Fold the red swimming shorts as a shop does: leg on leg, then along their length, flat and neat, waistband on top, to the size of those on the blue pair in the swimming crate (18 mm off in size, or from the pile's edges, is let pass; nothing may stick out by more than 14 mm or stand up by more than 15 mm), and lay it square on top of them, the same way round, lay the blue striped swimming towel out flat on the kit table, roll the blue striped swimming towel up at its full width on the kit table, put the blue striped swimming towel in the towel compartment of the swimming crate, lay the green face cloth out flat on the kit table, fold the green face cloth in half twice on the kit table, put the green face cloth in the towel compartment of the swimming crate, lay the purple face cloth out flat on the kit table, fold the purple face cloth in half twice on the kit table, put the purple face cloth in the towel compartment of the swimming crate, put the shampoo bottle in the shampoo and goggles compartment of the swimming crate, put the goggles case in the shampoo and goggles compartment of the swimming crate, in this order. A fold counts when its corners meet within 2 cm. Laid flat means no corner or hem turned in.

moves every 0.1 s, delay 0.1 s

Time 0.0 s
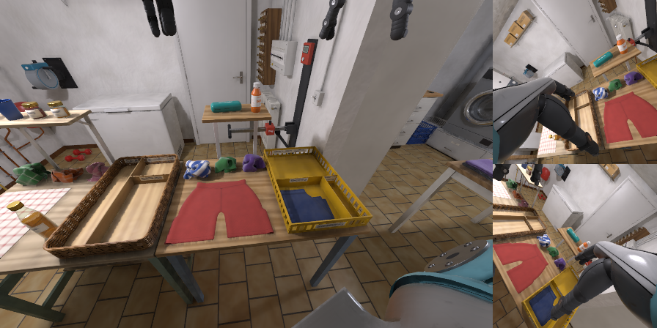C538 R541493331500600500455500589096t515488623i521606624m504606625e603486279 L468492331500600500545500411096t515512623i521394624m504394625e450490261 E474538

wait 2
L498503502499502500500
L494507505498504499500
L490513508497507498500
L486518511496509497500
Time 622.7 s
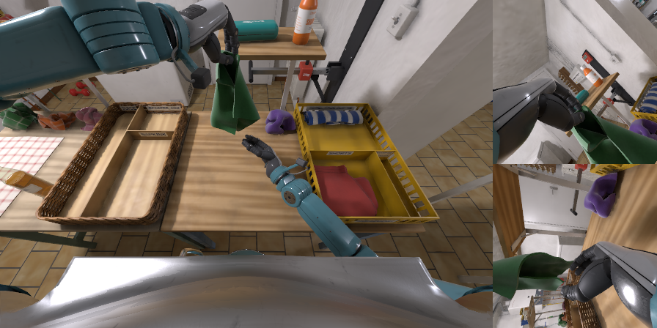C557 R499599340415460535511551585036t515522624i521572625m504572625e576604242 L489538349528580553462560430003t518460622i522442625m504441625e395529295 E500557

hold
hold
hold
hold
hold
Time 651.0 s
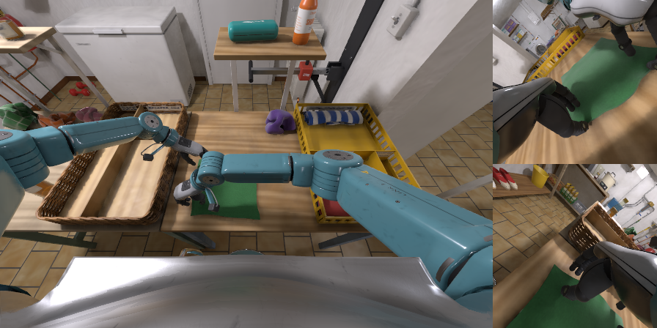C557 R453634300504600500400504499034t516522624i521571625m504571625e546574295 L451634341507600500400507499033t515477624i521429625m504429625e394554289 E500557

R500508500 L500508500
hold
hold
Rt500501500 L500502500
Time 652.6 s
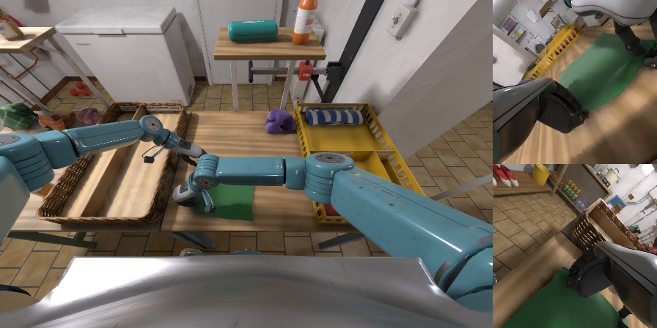C557 R451637300506600500400506499006t516539621i521558623m504562623e543574294 L450637341506600501400506499008t517461622i521439624m504437624e394556289 E500557

R497501500500500499500i500495499m500498500 L497502500t500494498m500504499
Rt501506498m500498500 Lt500493498i500507498
Rt501507498i500494499m500497500 Lm500502500
Li499507498m500502500
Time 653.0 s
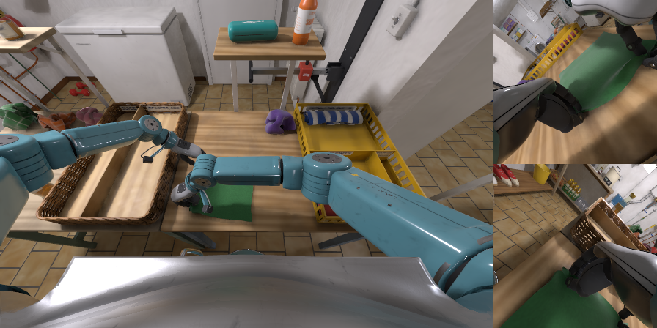C557 R450637300507600500400507499004t516539622i521557624m504559624e541574294 L449637341506600501400506499004t517460622i521440624m504441623e394556289 E500557

Ri500494498 L499502499500500501500t500493498
Rt501509498i500493498m500498499 Li500508498m500502500
Lt500492498
Ri499493498m501497499 Li500509498m500502500
Rt501509497i499492497 L499503500t500492497
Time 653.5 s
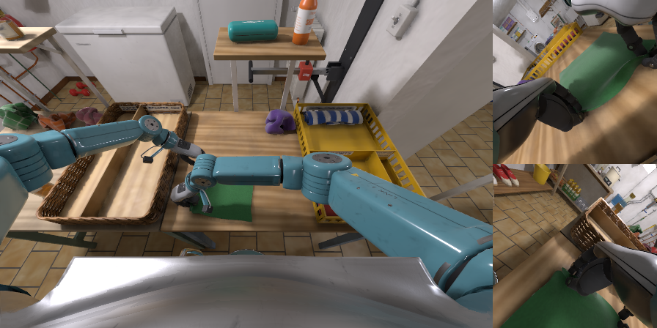C557 R450637300507600500400507499003t516540622i521557624m504558624e541574294 L449637341506600501400506499003t517459622i521440625m504443624e394556289 E500557

Lt500491497i499510497m500502499
Rm500497499
Lm500501500
Li500506498
Rt501510497 L499499500
Rm500497499 L499495500500500499500t501495498m500501500
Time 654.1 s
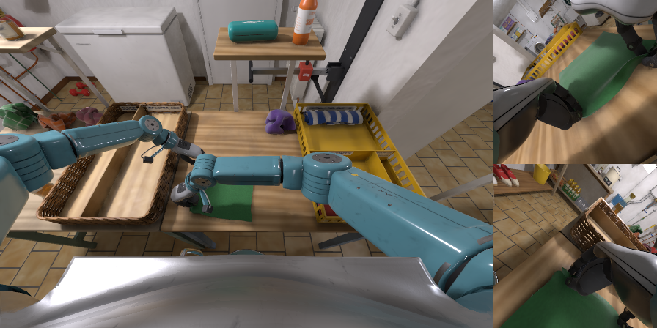C557 R450637300507600500400507499003t516540623i521557624m504558624e541574294 L449637341506600501400506499000t516454621i521445624m504446623e394556289 E500557

L500493500500500498500t501497499i500505498m500500501
Lt500503501i500501500m500497501
Ri499491497m500496499 L500499500500500499500t500513503i500493501m500492502
L500500500t500518503i500488501m500488501
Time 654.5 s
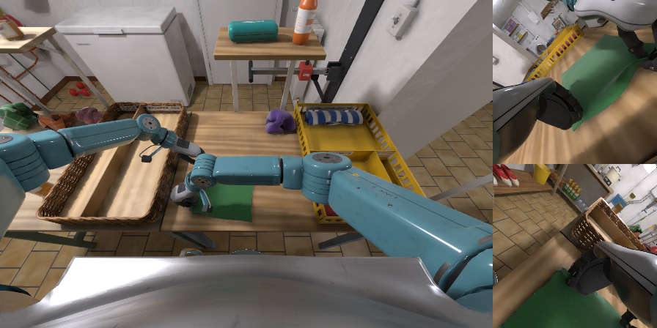C557 R450637300507600500400507499003t516540623i521557624m504558624e541574294 L449635341507600501400507499000t515456622i521445624m504444624e393555288 E500557

L501500500t500512502i500492501m500494501
Rt501511496 Lt500511501i500491501m500492501
L501502501t500509500i500492500m500491500
L500504501t500508500i500493500
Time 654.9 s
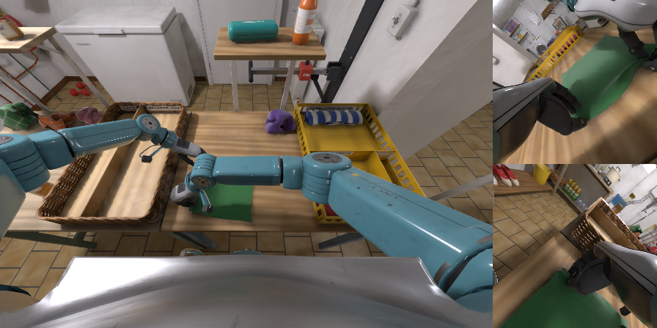C557 R450637300507600500400507499002t516540623i521557625m504557625e541574294 L449635341508600501400508499021t515471624i521435625m504435625e393555288 E500557

L500506500m500496500
L500506500
L500505500
Ri500491497
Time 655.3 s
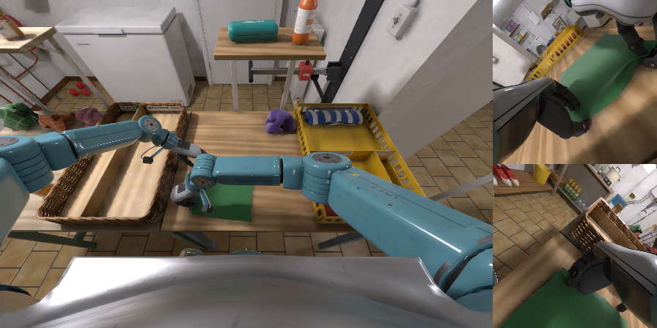C557 R450637300507600500400507499002t516540623i521557625m504557625e541574294 L450636341508600501400508499036t516479624i521428625m504427625e394556289 E500557

hold
Lt499500501
hold
Rm500496498 L500504499t499499500i500501500m500501500
L501504499t500493499i500505500m500503500
L502504499t500489498i499507499m500504499
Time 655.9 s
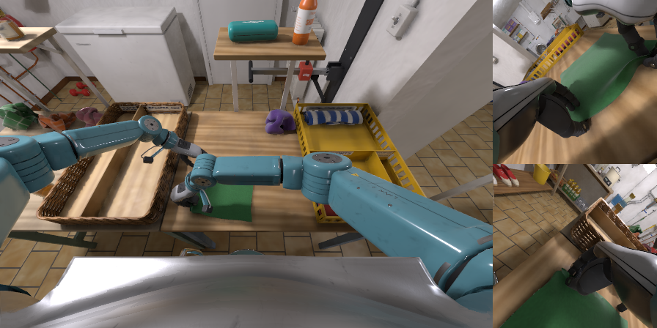C557 R450637300507600500400507499002t516540623i521556625m504557625e541574294 L450636341507600501400507499035t516479624i521428625m504428625e394556289 E500557

L503504500t501484497i499510498m500506499
L503503500499500499500m500505499
L502503499t501490497i500508498m500505499
L501502499500500499500t500493498m500504499
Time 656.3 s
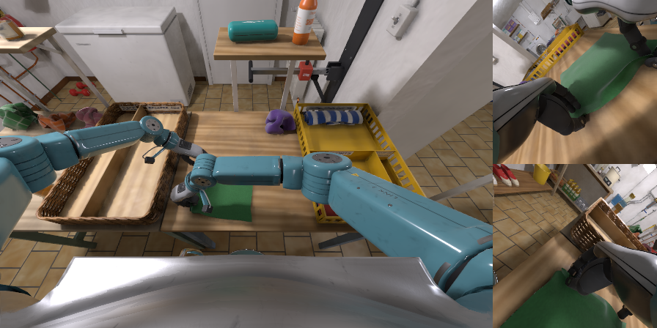C557 R450637300507600500400507499002t516540623i521556625m504557624e541574294 L451637341508600501400508499016t516466622i520436624m504434624e394557289 E500557

L501502500t500495499i500506499m500503500
L501502500500500499500t500496499m500503500
L502502500t501495499i500505499m500503500
L501502500500500499500i500505499m500503500
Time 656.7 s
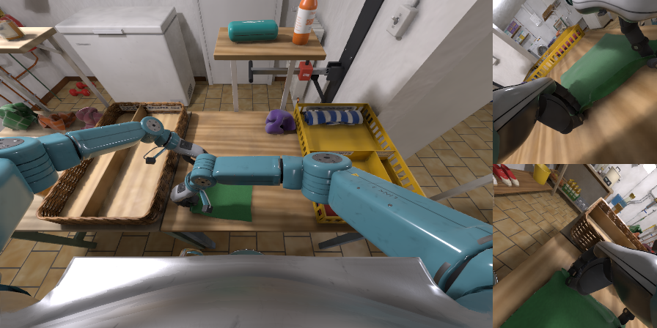C557 R450637300507600500400507499002t516540623i521556625m504557624e541574294 L452637341510600501400510499007t515461621i521441623m504438624e395557289 E500557

L502502500500500499500t501494499
L501502500500500499500i500505499m500502500
Lt502494499i500505499m500502500
Lt502494498i500505499m500502500
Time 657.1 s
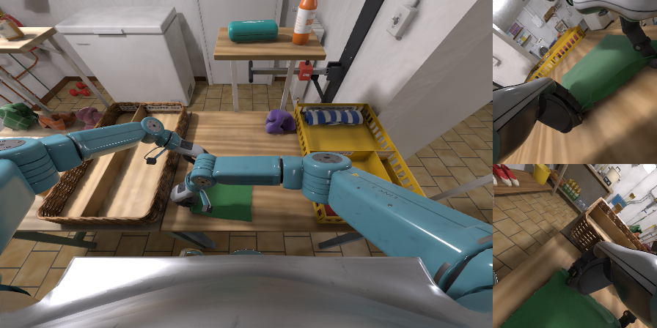C557 R450637300507600500400507499002t516540623i521556625m504557624e541574294 L453637341511599501401511499003t514460621i521443624m504441623e395558289 E500557

Lt502493498i500506498m500503500
hold
Li499506498
Lt502492498i499507498m500503499
hold
hold
Lt502491497m500503499
Li500508497
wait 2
R501499501500500501500 L501499500499500503500e501492504
R502495501500500503500 L502496500499500506500
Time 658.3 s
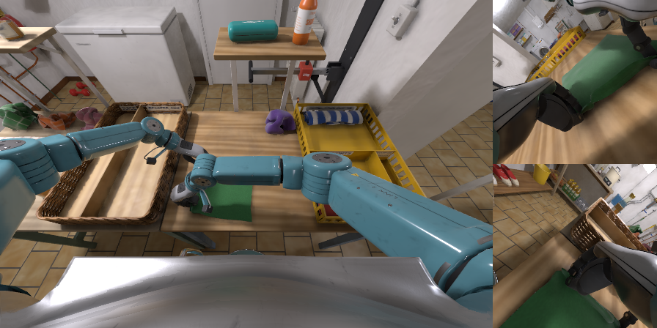C557 R450637300507600500400507499002t516540623i521556625m504557624e541574294 L453637341511599501401511499001t515459622i521443624m504443624e395558289 E500557

R502492500500500505500 L503492500500500508500
R502489499500500506500 L503489500500500508500
R503487500500500505500 L503486499500500507500
R505485500500500505500 L505484499500500505500
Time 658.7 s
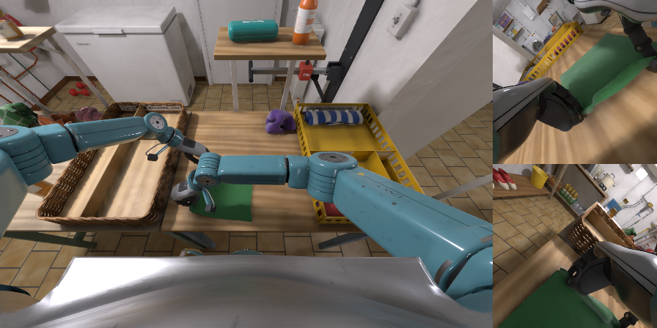C557 R451633300501600500400501499002t516540623i521556625m504557624e545574295 L453634341501600500400501499001t515460622i521443624m504444624e395552291 E500557

R508483500500500505500 L506482500500500505500
R510481499500500505500 L508481499500500505500
R512481499500500504500 L510481499500500505500
R513483499500500504500 L510482499500500504500m500503500e505481507
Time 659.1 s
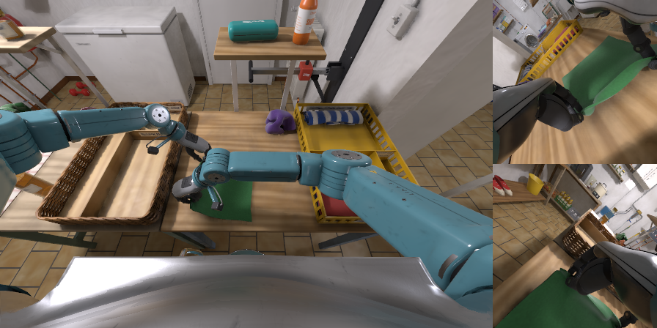C557 R454626300493600500400493499002t516540623i521557625m504557624e552574296 L456626341494600500400494499001t515460622i521444624m504444624e395545293 E500557

R514484499500500505500 L512484499500500504500
R516486499500500505500 L515486499500500505500
R519488499500500504500 L518487499499500505500t502490497m500502499
R522489499499500504500 L520488499499500505500i499508498m500502499
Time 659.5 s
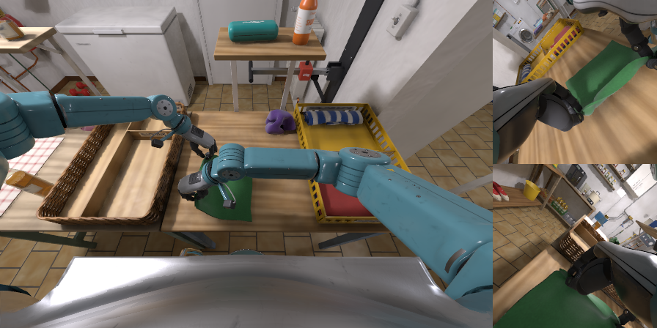C557 R459619300487599500401487499002t516540623i521557625m504557624e561573297 L460620340487599501401487499000t515460623i521444624m504445624e398538297 E500557

R524489499499500505500 L523489499500500505500
R524491499500500505500 L523491499500500504500t502489496i499509497m500502499
R516495499 L515494499500500502500m500503499
Lt502488496i500509497
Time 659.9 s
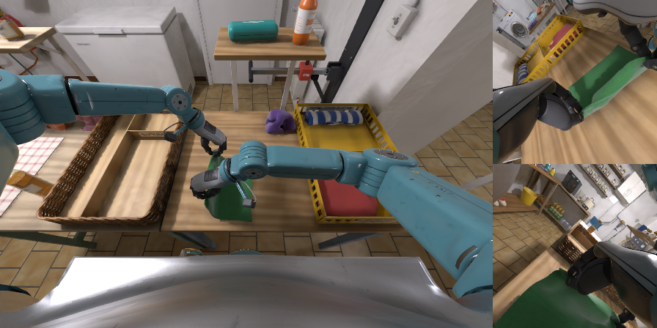C557 R469615300480598500402480500002t516540623i521557625m504557624e574573296 L469615340480598500402480499000t515460623i521444625m504446624e405534301 E500557

hold
hold
Li499510497
Lt502489496i498511496
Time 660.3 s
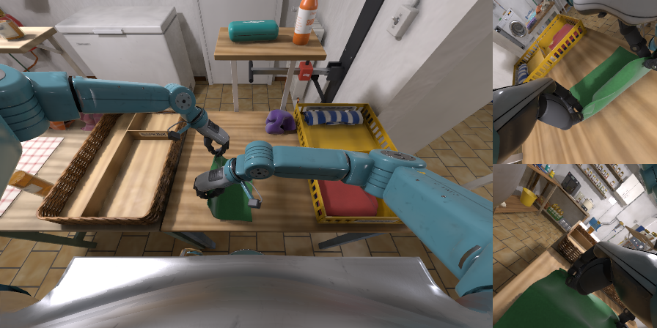C557 R470614299479598500402479500002t516540623i521557625m504557624e576573295 L471614340480598500402480499000t515458623i522444625m504448623e406534302 E500557

hold
Li499511496m500502500
hold
R504500500500500501500 L505501500500500501500
R512502499500500503500 L514503499500500504500t503489496
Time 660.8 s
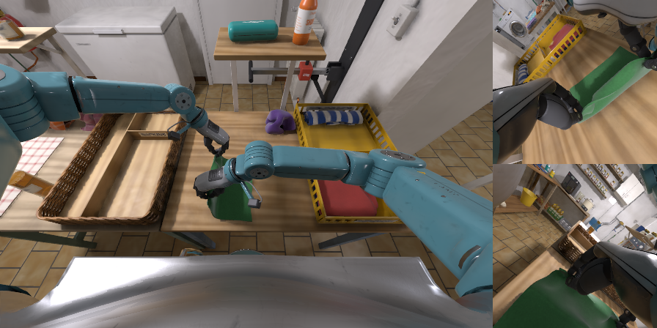C557 R470614299479598500402479500002t516540623i521557625m504557624e575573295 L471614340480598500402480499000t514457622i521444626m504449624e406534302 E500557

R520505498500500505500e525500492 L521505498500500505500e525495510
R523507498500500506500 L524506498500500506500
R522509498500500506500 L524508499500500506500
R521511497499500505500 L523510498500500505500i499508497
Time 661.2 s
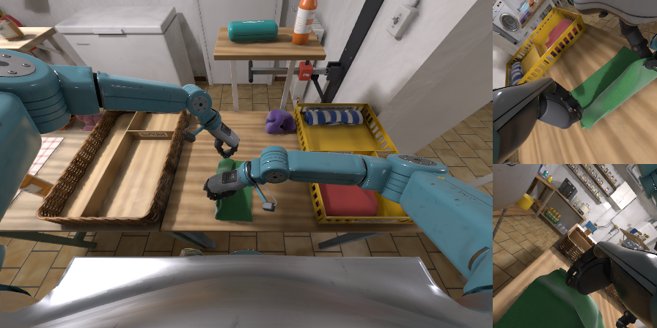C557 R478616299472596500404472500002t516540623i521557625m504557624e584573292 L479616339472596500404472499000t514455622i521448625m504448624e415532305 E500557

R521513497499500505500 L523513498500500505500
R522516497500500505500 L524516498501500505500
R522519497500499505500 L524518498501500505500
R521521497500499505500 L522520498500500504500m500503499e527519501
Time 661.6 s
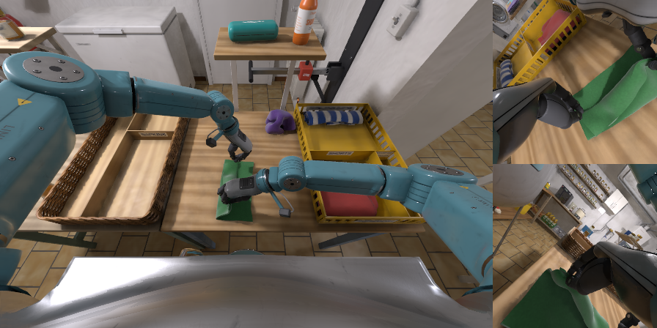C557 R487622297465594500406465500001t516540623i521557625m504557624e594573286 L489622339465594500406465499000t514455622i521448625m504448624e427535308 E500557

R517520498500500504500 L518520498500500504500
R513518498 L513518498
R509515499500500501500 L509515498
R506513499500500501500 L506514499500500501500
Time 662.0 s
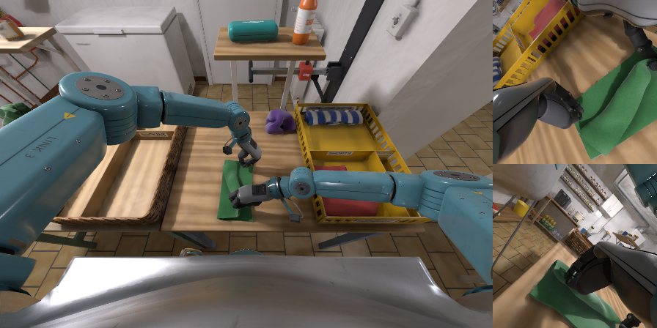C557 R494631297460592500408460499001t516540623i521557625m504557624e600573282 L496631338461592500408461499000t514455622i521448625m504449624e439543308 E500557

R504510500 L504510500
R502506500 L502505499
L500501500
hold
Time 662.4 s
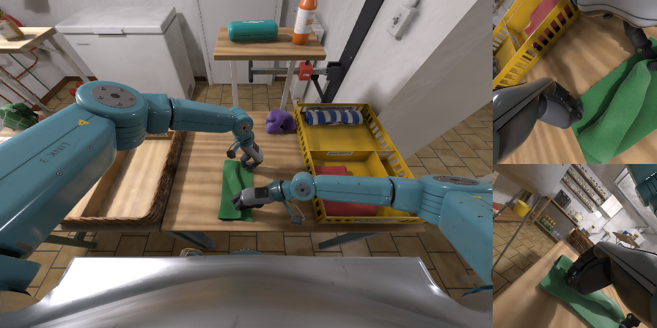C557 R495634297460592500408460500001t516540623i521557625m504557624e600574281 L497634337460591500409460499000t514455622i521448625m504449624e441545308 E500557

hold
hold
R500499498500499493500 L500487500500500496500
R499499498500499486500t500507498i499493497m501498499e493494512 L501475500500500493500
R499499500500500483500t500498500i500500499m501502500 L500474501501500491500
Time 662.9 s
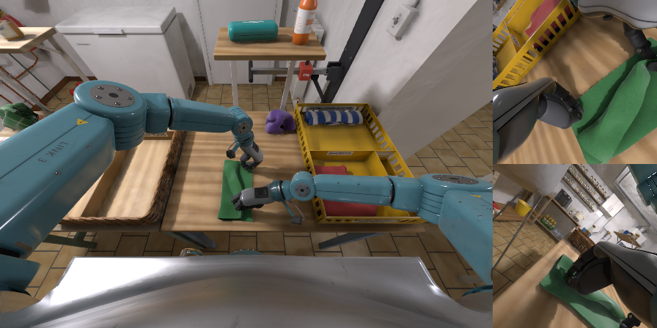C557 R495634296466594499406466498001t516540623i521557625m504557624e599572284 L497630338463593500407463499000t514455622i521448625m504449624e437542308 E500557

R501500501500501482500t499493501i500504500m500504501 L499482500500500490500
R504499501500501482500t499487501i500510500m500510501 L495490501500500491500
R505500501500501482500t499491502i500506501m500505501 L489497501500500492500
R504500501500500485500t500491501i500508501m500507501 L481500500500500492500
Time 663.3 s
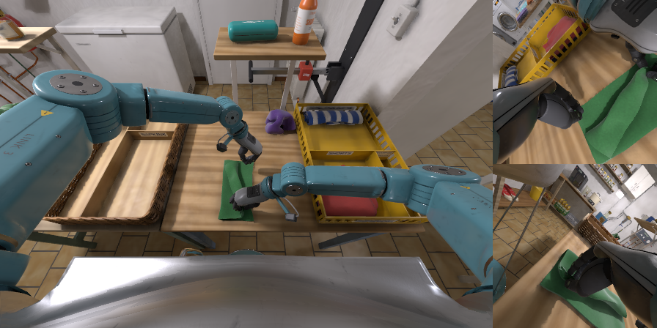C557 R497634296488599500401488499013t515534624i521561625m504562625e595573287 L497624338474597501403474499000t514455622i521448625m504449624e430541308 E500557

R504500500500500487500t500497500i500503500m500502500 L473501500499500491500e466504492
R504500500500500488500t501493500i500509500m500507500 L465501501499500491500
R504501500500500489500t500489500i500514500m500511500 L459501501500500492500
R503501500500500493500i499515499 L453501500500500492500
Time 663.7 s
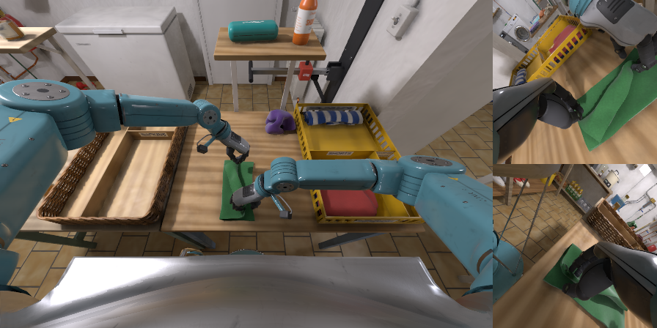C557 R499634296508600500400508500028t515525624i521569625m504568626e589571291 L487624338486599500401486499000t514455622i521448625m504449624e415543304 E500557

Ri499512499m500508500 L452501500500500492500
Rm500503500 L468501500
Ri500503500m500502500
Ri501497501
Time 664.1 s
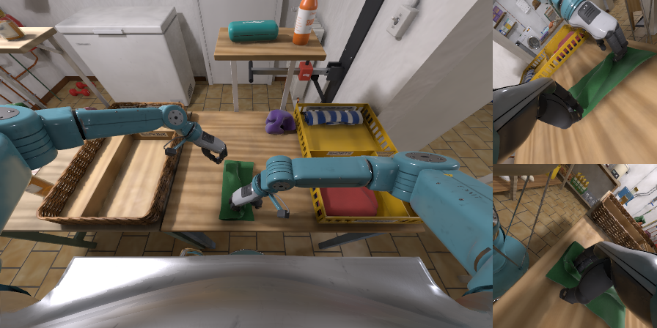C557 R500634297514599500401514500051t515516625i520585625m504579626e588570293 L469624338497600501400497498000t514455622i521448625m504449624e399547296 E500557

Ri501494501
Ri500494500m500500499
Ri500495500
Ri500496500 L500500500
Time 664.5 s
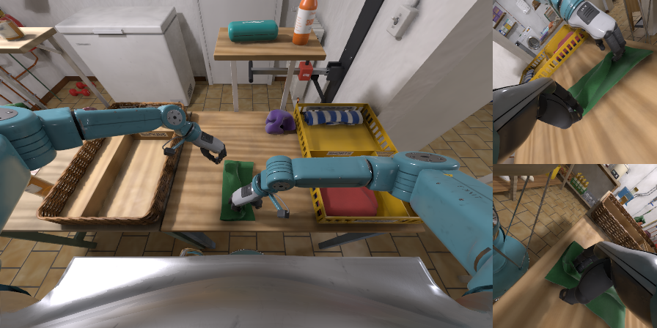C557 R500634296514599500401514500049t515515624i521580625m504579625e588570292 L469624338496600501400496499000t514455622i521448625m504449624e399547296 E500557

hold
Ri500498500m500500501
hold
L503501494
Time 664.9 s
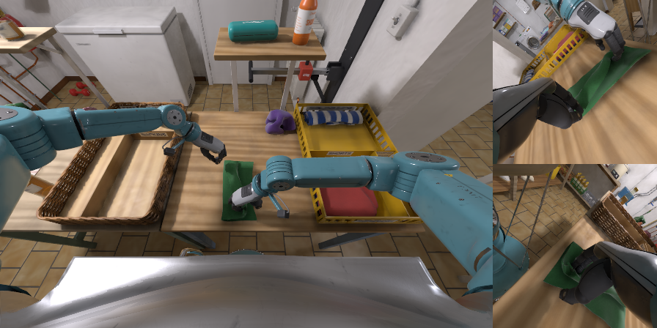C557 R500634296514599500401514500048t515515624i521577625m504579625e588570292 L469624338496600501400496499000t514455622i521448625m504449624e399547296 E500557

L511504480e498495500
Rt501499500i500501500 L516507469e498494501
R499500500 L516509468e500497501
R499499500t500499500i500502500 L513511474e502501501
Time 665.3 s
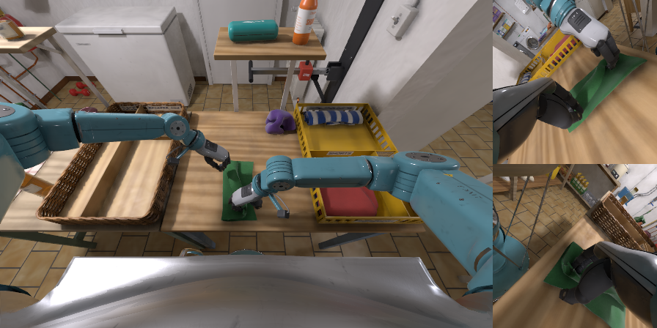C557 R500634296514599500401514500049t515515625i521578625m504579626e587570293 L475627327496600501400496499000t514455622i521448625m504449624e399545296 E500557

L510512479e503503501
Rm500501500 L507515484e504506501
Ri500501500 L505517488e505508501
R502500500 L504516492e505508501
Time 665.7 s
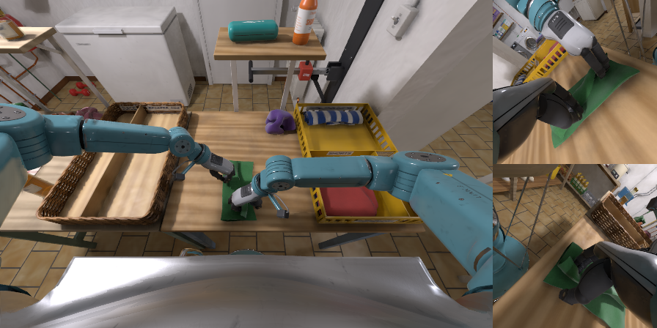C557 R500633296514599500401514500050t515514625i521579625m504579626e587570293 L478632321496600501400496499000t514455622i521448625m504449624e400546296 E500557

R506500499 L502509497
R510499498
R513499497 L500500500
R513500497
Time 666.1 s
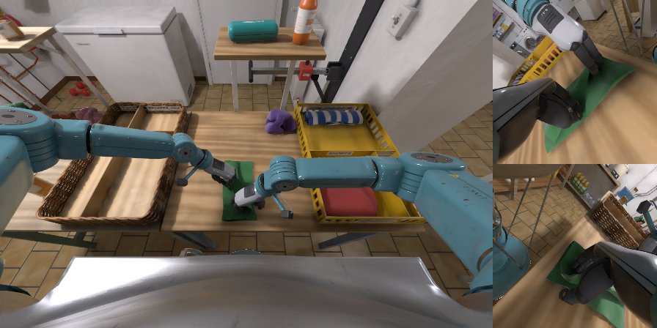C557 R503633296514599500401514500050t515514625i521579625m504580626e590570292 L479635319496600501400496499000t514455622i521448625m504449624e401548297 E500557

R512500497
R512500497
R512500497
R511500498
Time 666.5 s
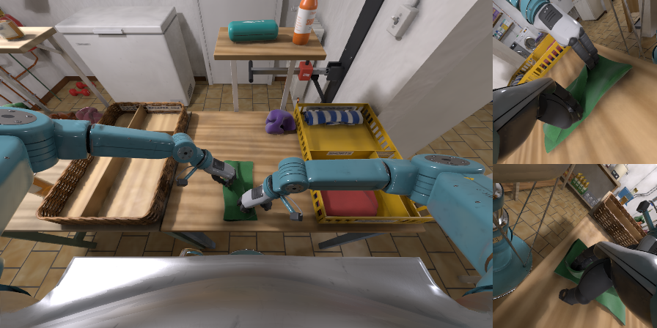C557 R508633295514599500401514500050t515514625i521579625m504580626e595569290 L479635319496600501400496499000t514455622i521448625m504449624e401548296 E500557

hold
hold
hold
R500500500
L500500500500501497500t503491497i499507497m501502499
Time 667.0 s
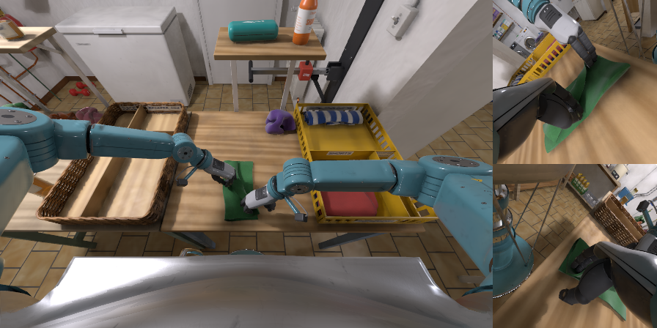C557 R510633294514599500401514500050t515514625i521579625m504580626e597568288 L479635319496600501400496499000t514455622i521448625m504449624e401548296 E500557

L500500500500501492500t502497499i500503498m500499500
L500500500500500487500t501506501i500496500m500494501
L502499500500500485500t501511502i500492501m500492501
L503498500500500485500t501509502i500494501
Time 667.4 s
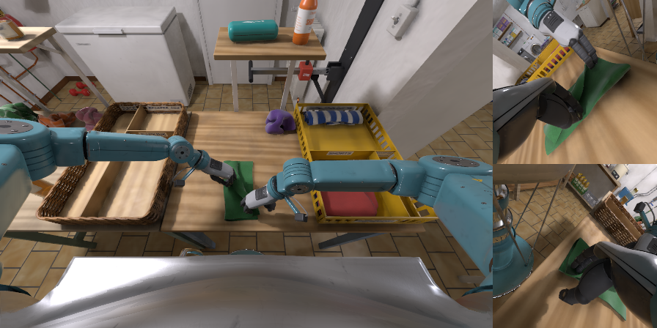C557 R510633294514599500401514500050t515514625i521579625m504580626e597568288 L479635319507600500400507499000t514456622i521447624m504447624e397553293 E500557

L505497501500500486500t501511502i500491501m500491501
L507497500500500487500t500505500i500496500m500496500
L508497500500500490500t500508500i500492500m500492500
L509496500500500493500t500502500i500498500m500498500
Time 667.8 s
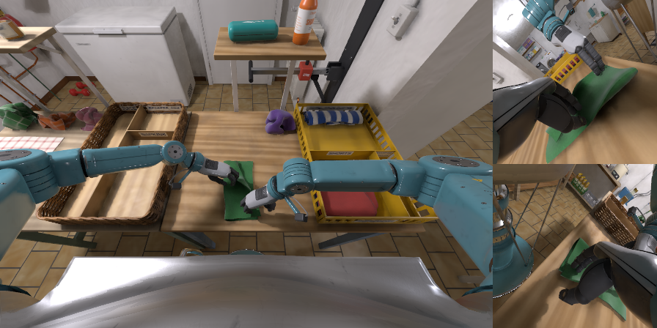C557 R510633294514599500401514500050t515514625i521579625m504580626e597568288 L482634320527596500404527499016t515469625i521437625m504437625e394563285 E500557

L511496501500500495500t500507500i500494500m500494500
L512496502500500496500t500503500i500497500m500498500
L513498502t500508500i500492500m500492500
L514499504t500503500i500498500m500498500
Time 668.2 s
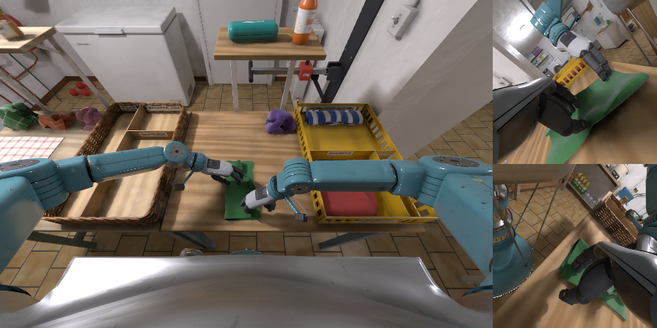C557 R510633294514599500401514500050t515514625i521579625m504580626e597568288 L487632320535594500406535500028t515475624i521432625m504432625e395567284 E500557

L515499505t500508500i500494500m500493500e511497511
L514499505500499501500t500505500i500498500m500498500e511496511
L514499505t500510500i500492500m500493500e511498509
L514499506t500515499i500489500m500489500e512500508
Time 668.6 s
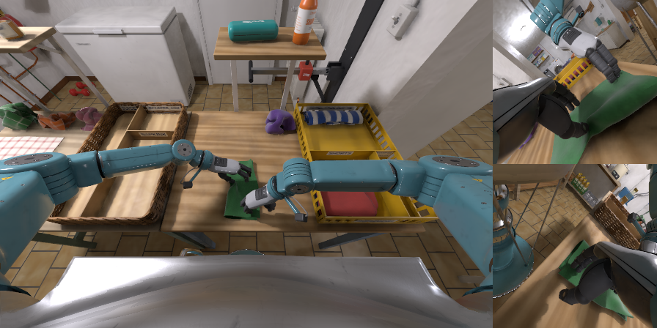C557 R510633294514599500401514500050t515514625i521579625m504580626e597568288 L493631322535594500406535499041t515482624i521426625m504425625e400566287 E500557

L513500508t500519499i500486500m500486500
L512500511t500517498
L511500513
L512500513
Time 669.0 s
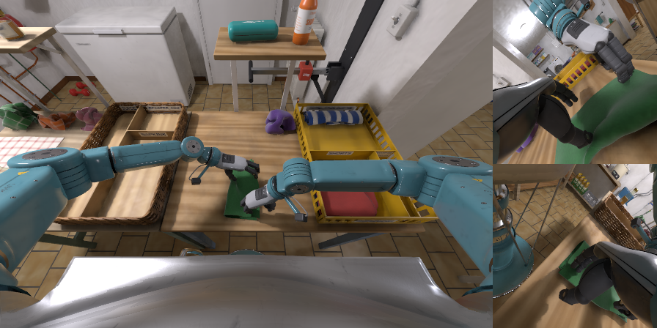C557 R510633294514599500401514500050t515514625i521579625m504580626e597568288 L498631325535594500406535499073t515500624i521412626m504412625e405567291 E500557

L512500513t500501500
L511500513t499498501
L509500514t499495501
L507500515t499494501
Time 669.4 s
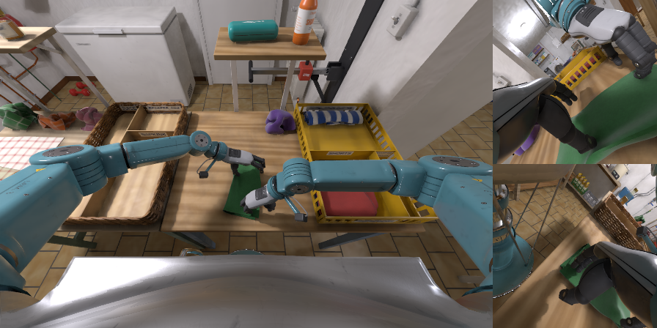C557 R510633294514599500401514500050t515514625i521579625m504580626e597568288 L503631331535594500406535499079t516505623i521411626m504411625e411568293 E500557

L506500516t499494501
L506500516t499495501
L507500516t499496500
L506500513t499497500
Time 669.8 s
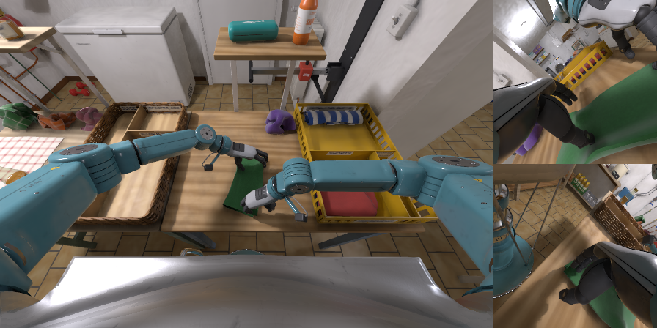C557 R510633294514599500401514500050t515514625i521579625m504580626e597568288 L506631337535594500406535499072t516498624i521411626m504411625e418569295 E500557

L503500507t499498500
hold
Lt499499500
Lt499500500
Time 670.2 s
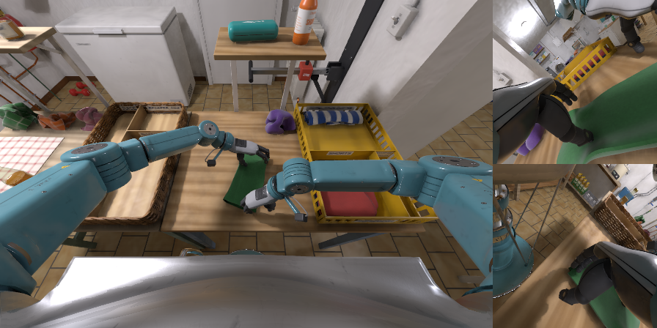C557 R510633294514599500401514500050t515514625i521579625m504580626e597568288 L507631341535594500406535499069t515495624i521411625m504411625e421569296 E500557

R500496500 L500496500t500501500
R500486500 L500486500e494489505
R500478500 L499478500e490484506
R500477500 L499477500e491485505
R501479501500502501500t500501500i500499500m500498500 L499480500500499501500t500497500i500503500m500503500e491484505
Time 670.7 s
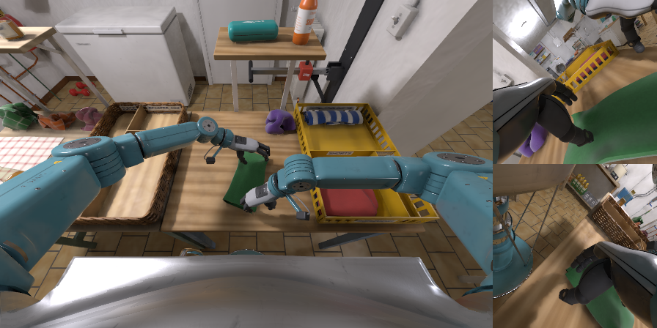C557 R510628294514599500401514500050t515514625i521579625m504580626e598566289 L507626341535594501406535499070t515496624i521411625m504411625e419566298 E500557

R504482503501508503500 L496482500500496505500t500495500i500502500m500501500e489477507
R509485506501512504500m500499500 L490483500499493508500t500499500i500501500m500501500
R513486509501514505500t500506499i500496499m500498499 L481484500499491509500t500495500i500505500m500505500
R518487513501515505500t500501500i500499500m500499500 L473486499498491508500
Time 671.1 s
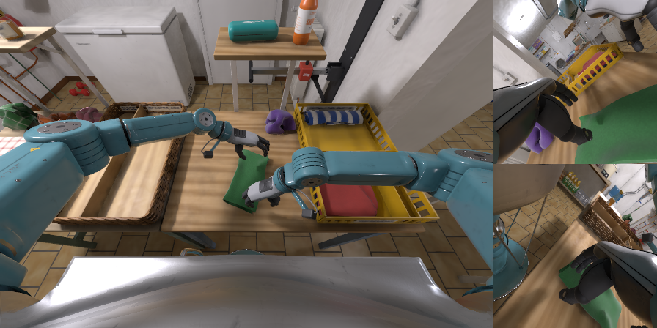C557 R512620296511599500401511510049t515515625i521579625m504578626e602563288 L505618341528596502404529493065t515492624i521413625m504412625e414556300 E500557

R523488517501515504500t500504500i500497500m500498500 L466487499498491508500m500505500
R527490521501515504500t500500501i500500501m500499500 L460489500498492509500t500496500i500505500m500505500e476465496
R531493523501514505500t500502500i500499500 L454491500499492509500t500496500i500505500m500505500
R528495521501512504500t500499500i500499500m500499500 L459494500499493508500t500496500i500505500m500505500
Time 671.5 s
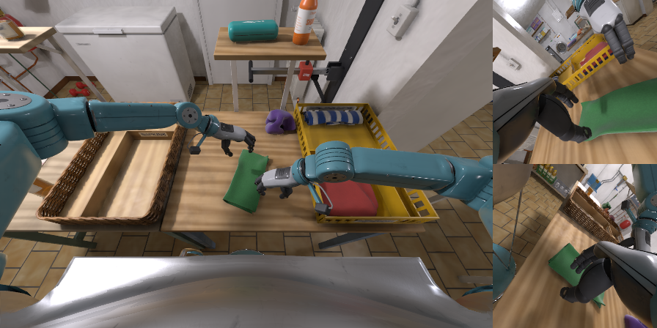C557 R521615303504600500405504531043t515519625i521576625m504577625e612559280 L490613341516599503403516480055t515488624i521418626m504418625e404542300 E500557

R516498512500507502500t500500499m500499500 L477497500499496505500t500496500i500504500m500505500
L493499500t500496500i500503500
Lt500498500m500501500
hold
